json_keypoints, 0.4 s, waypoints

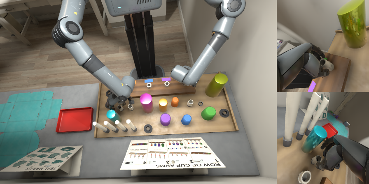R 509 -193 102, 0 0 -100, 16 -99 0, 50, tips 17 14 124, 27 80 125, 6 81 124, -16 80 121. L 389 253 105, 0 0 -100, 76 -65 1, 42, tips 17 -18 124, 26 -76 125, 6 -76 124, -13 -40 66. Base. Camera 848 23 948, -44 -9 -89, 8 99 -14
{"right": {"points": [508.3, -192.8, 222.5, 503.0, -158.5, 102.4, 514.4, -227.5, 102.6], "thumb": [17.3, 13.7, 123.8], "index": [26.6, 79.9, 124.8], "middle": [5.6, 80.5, 124.4], "ring": [-15.6, 80.3, 121.2]}, "left": {"points": [388.8, 253.7, 225.5, 412.9, 233.2, 105.7, 366.0, 273.0, 105.3], "thumb": [17.1, -17.8, 123.5], "index": [26.2, -75.9, 124.7], "middle": [5.6, -75.8, 124.5], "ring": [-13.1, -40.0, 66.4]}, "base": [0.0, 0.0, 0.000]}

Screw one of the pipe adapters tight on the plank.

{"right": {"points": [508.2, -192.5, 222.4, 502.9, -158.0, 102.3, 514.4, -227.6, 102.5], "thumb": [17.2, 13.6, 123.8], "index": [26.8, 79.7, 124.8], "middle": [5.6, 80.6, 124.6], "ring": [-15.8, 80.0, 121.1]}, "left": {"points": [388.6, 254.0, 224.6, 420.1, 258.6, 104.9, 359.4, 247.8, 104.4], "thumb": [17.5, -17.5, 123.5], "index": [26.7, -76.5, 124.7], "middle": [5.6, -75.2, 124.1], "ring": [-13.3, -40.0, 66.6]}}
